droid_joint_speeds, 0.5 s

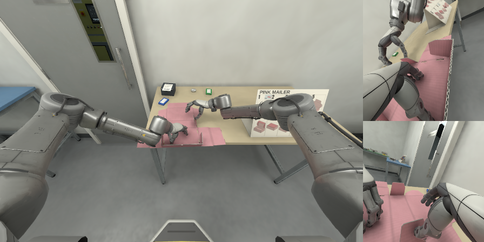R joints 74 39 -109 61 20 29 86, 763 -70 75, -5 45 -89, 62 72 33, 64, tips 12 11 134, 25 91 136, 6 91 135, -12 92 131. L joints 74 42 -107 107 22 -34 76, 597 15 16, 2 -1 -100, -70 72 -2, 104, tips 9 9 133, 25 -113 135, 7 -113 135, -11 -113 132. Torso joints 816. Base. Head 0 45. Camera 136 0 637, 71 0 -71, 0 -100 0

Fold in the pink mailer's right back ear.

[0.16, -0.09, -0.30, -0.20, -0.27, 0.34, -0.13, 0.47, 0.000, 0.014, 0.000, 0.000, -0.004, 0.000, 0.000, -0.001, 0.000, 0.001, -0.005, 0.000, 0.00, 0.00, 0.00, 0.00, 0.00, 0.00, 0.00, 0.00, 0.002, -0.002, -0.001, 0.000, 0.000, 0.000, 0.000, 0.000, 0.000, 0.000, 0.000, 0.000, 0.000, 0.000, 0.000, 0.000, 0.00, 0.00]
